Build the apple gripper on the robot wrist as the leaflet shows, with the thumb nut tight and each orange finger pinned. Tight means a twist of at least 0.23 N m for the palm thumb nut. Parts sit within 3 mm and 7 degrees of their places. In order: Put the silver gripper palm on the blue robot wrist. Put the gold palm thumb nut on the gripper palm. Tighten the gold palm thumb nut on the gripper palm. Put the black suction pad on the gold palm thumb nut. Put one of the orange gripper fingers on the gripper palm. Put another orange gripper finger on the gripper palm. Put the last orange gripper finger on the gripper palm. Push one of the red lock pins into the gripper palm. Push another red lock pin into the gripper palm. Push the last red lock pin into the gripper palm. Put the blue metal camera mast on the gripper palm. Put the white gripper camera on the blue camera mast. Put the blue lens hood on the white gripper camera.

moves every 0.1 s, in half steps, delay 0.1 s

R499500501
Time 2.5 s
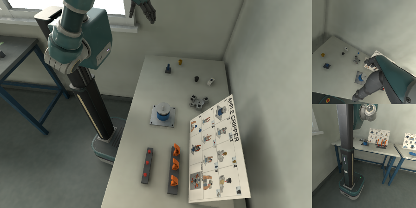C553 R480601456500600500595500468096t515488623i521606624m504606625r487607622l472604602e453533383

Rm500498500
Ri498500500m500481499r500489501l500498501
Ri496500500m500456485r500458494l502476507
Ri495500500m502445462r502437467l506446496
Rm502459456r503450448l507439468
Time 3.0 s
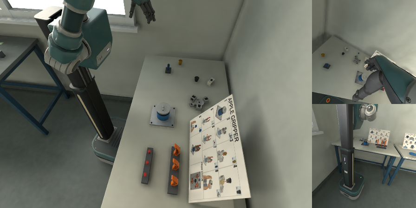C553 R480601456500600500595500468080t515488623i517606624m504561609r488562613l474576609e453533383

Ri498500500m502483469r502477457l505462455
Rl501489465
Rm500499494l500500486
Rm500500496r500500498l500501494
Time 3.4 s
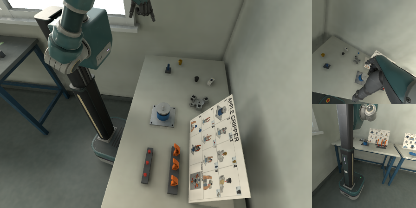C553 R480601456500600500595500468072t515488623i515605624m506544577r490539570l478538563e453533383

R496494502r500500498
R496482502r500500498e500482500
R499464501r500500498e500464500
R499452501e499456499
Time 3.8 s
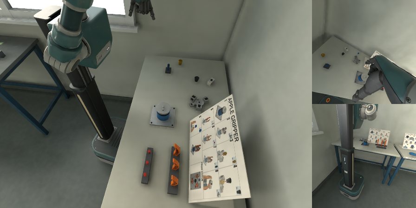C553 R479598456500600500595500468072t515488623i515605624m506544575r490539568l478539560e453532383

R499450501r500500498e499458499
R497454500r500501499e500460500
R497458500r500501499e500460500
R499464501e501460501
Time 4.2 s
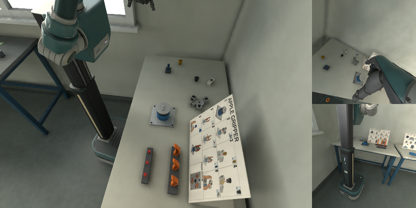C553 R479587456500600500595500468072t515488623i515605624m506544575r490540567l478539560e453521382

R499474501e503462503
hold
hold
hold
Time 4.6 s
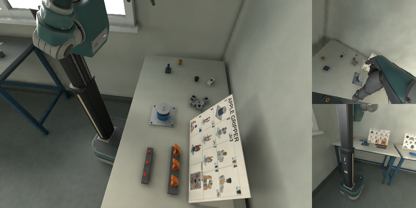C553 R480584456500600500595500468072t515488623i515605624m506544575r490540566l478539560e453516383

hold
hold
B500500501
B498501507
B495502517
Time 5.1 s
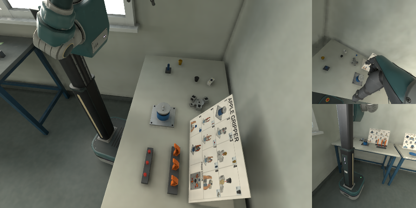C553 R479583456500600500595500469072t515488623i515605624m506544575r490540566l478539560e453516383

B492504529
B490505539
B488506548
B485507556
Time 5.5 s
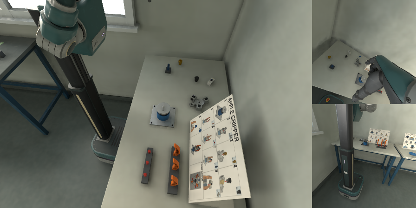C553 R472583467500600500598500480072t515488623i515605624m506544575r490540566l478539560e454516392

B483508564
B481509570
B480509574
B479509577
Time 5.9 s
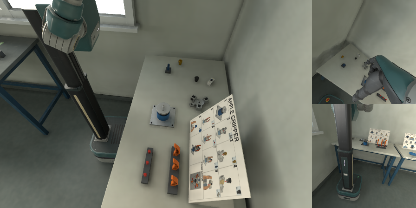C553 R459583484500600500600500497072t515488623i515606624m506544575r490540566l478539560e455516404

B479509579
B479509580
B479509579
B480509576
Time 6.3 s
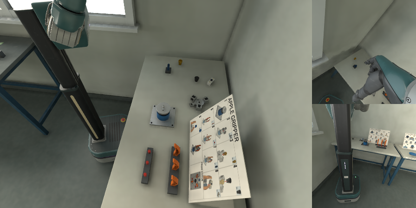C553 R436583501500600500598500521072t515488623i515605624m506544575r490540566l478539560e451516422

B481509571
B482508565
B484507558
B487506550
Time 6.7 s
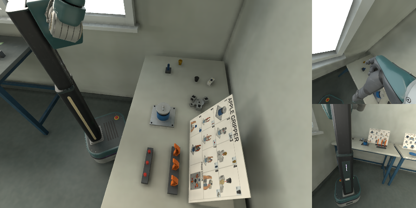C553 R411583512500600500590500543072t515488623i515605624m506544575r490540566l478539560e443516441

B490505541
B492504531
B495503521
B497502510
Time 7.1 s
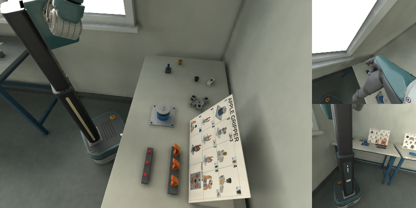C553 R400583515500600500586500552072t515488623i515605624m506544575r490540566l478539560e438516447

hold
hold
hold
hold
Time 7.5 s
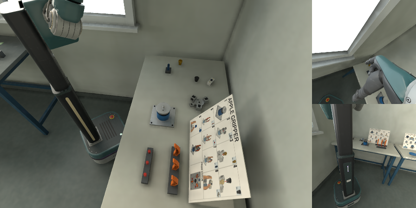C553 R399583515500600500585500552072t515488623i515605624m506544575r490540566l478539560e438516448

hold
R503502500502506507500t500501500i500499500e501494484
R511504499505512515500t500506502i500494502e504490471
R522504496511518523500t500512501i500489501e535502472
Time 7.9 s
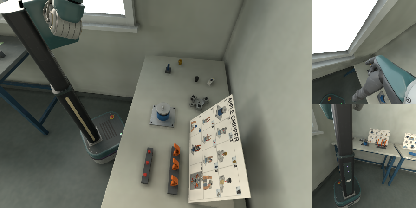C553 R400584515496600501587503550071t515489623i515604624m506544575r490540566l478539560e438515447

R529508494515524532500t500515501i500485501e564520477
R538514494514530539500i500488500
R541516491514532542500t500510500i500496500
R541516491515534543500t500505500i500495500
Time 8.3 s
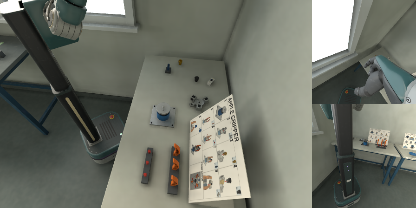C553 R406586515473595514592522533047t515504625i516588626m506544575r490540566l478539560e449518440

R542518489514536545500t500504500m500500499l501500499
R543522488512536543500t500513499i500485499m500500497r500500498l501500498
R549524487512536543500t500499500i500499500m500499500r500500499l501500500
R550526489512536543500t500498500m500500501e560550438
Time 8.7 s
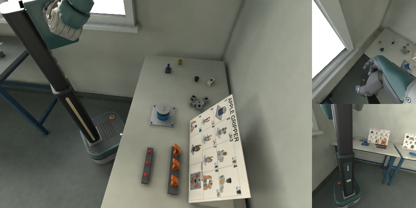C553 R417590513448577537584552511031t515515624i515578625m506544573r490540565l479539559e469530426

R552528490511536542500r500500501l500500501e554554436
R552530487508536542500e550560435
R554532487508536542500e547564432
R556534485510536543500e541570430
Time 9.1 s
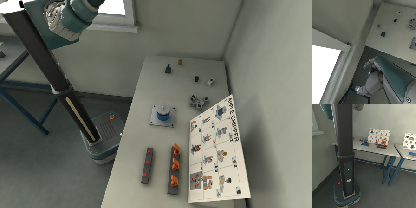C553 R429596511439554558564577495040t515509625i516584626m506544575r490540566l479539560e479542412

R556538485510536543500e533570427
R558538482508536542500
R557536478508536542500
R558538477507538544500
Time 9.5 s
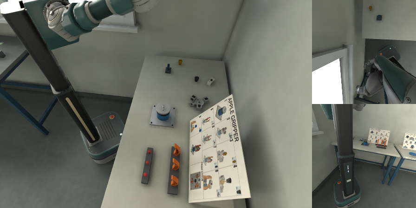C553 R442603507444530577533594488040t515509625i516584626m506544575r490540566l479539560e485558396

R559540475507538544500
R559542475508536542500
R561544474511536542500
R564546474511538542500
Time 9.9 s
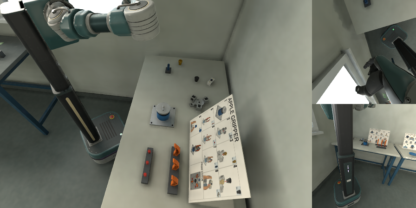C553 R457611502461508592497599490040t515509625i516584626m506544575r490540566l479539560e484573380

R565546475511538542500
R564542477511536542500
R562538478511536542500
R564540477511538542500
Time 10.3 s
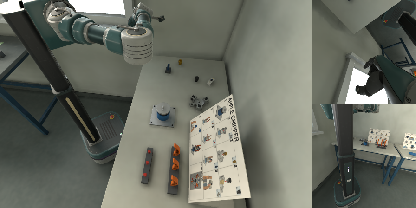C553 R473620497488492599465593504040t515509625i516584626m506544575r490540566l479539560e480585369

R564544474512540540500
R563542471514540539500
R563538468514540539500
R568536469512540538500
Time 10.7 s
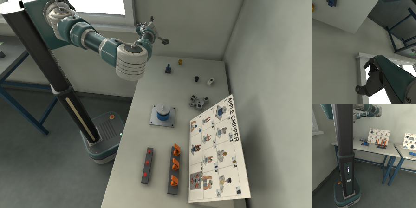C553 R489629490522484596442577526040t515509625i516584626m506544575r490540566l479539560e474594361

R569536471512540538500
R568538469514540539500
R565538467514542539500
R566536465512542538500
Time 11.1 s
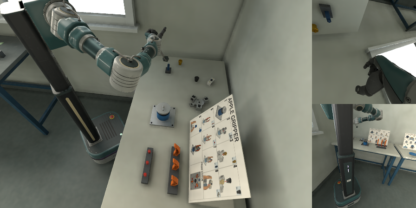C553 R504637483550485585435558548040t515509625i516584626m506544575r490540566l479539560e470601358

R566534468512542538500
R566534471512542538500
R565534469511544536500
R565534467511544536500
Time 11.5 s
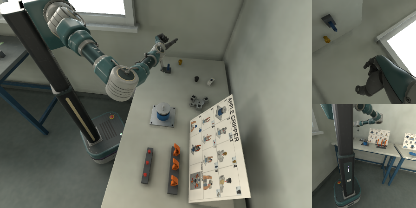C553 R522646474579499561443533575040t515509625i516584626m506544575r490540566l479539560e465613356

R562534464512542538500
R562534461512542538500
R562534461512544538500
R560536463512544538500
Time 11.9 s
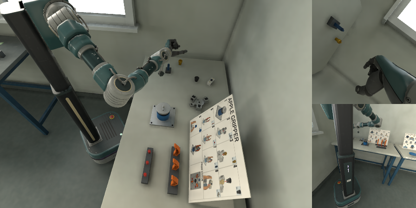C553 R536654464592520534464511593040t515509625i516584626m506544575r490540566l479539560e460624358

R558536466512542538500
R555532466513542536500e490548529
R553530464513542536500e489552536
R552534460513542536500
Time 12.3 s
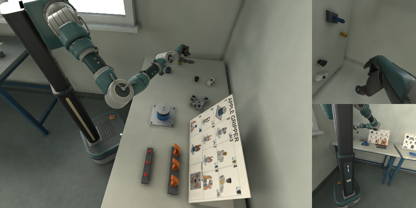C553 R549663455589544508494495600040t515509625i516584626m506544575r490540566l479539560e458634363

R550534456513542536500
R547532456515542537500
R544530456516542536500
R546530455518542534500
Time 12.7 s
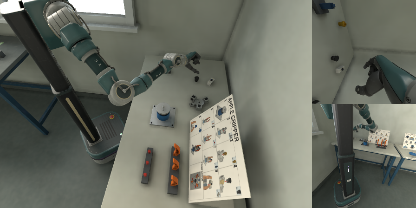C553 R558671446575565491523487596040t515509625i516584626m506544575r490540566l479539560e458639369

R548530455518542534500
R544532456518542534500
R537532458520542534500
R534528456522542533500
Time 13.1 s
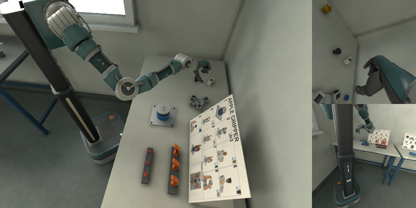C553 R568679436551584481555485582040t515509625i516584626m506544575r490540566l479539560e462642377

R534526456523540531500
R533524457524540530500
R532522459526540528500
R526518462523538526500
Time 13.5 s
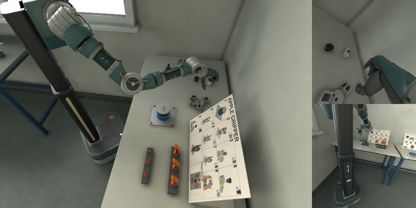C553 R576687425520597489583489555040t515509625i516584626m506544575r490540566l479539560e469640388

R521514465521532521500
R515510474515524516500
R510506485509516511500
R504502496504508504500
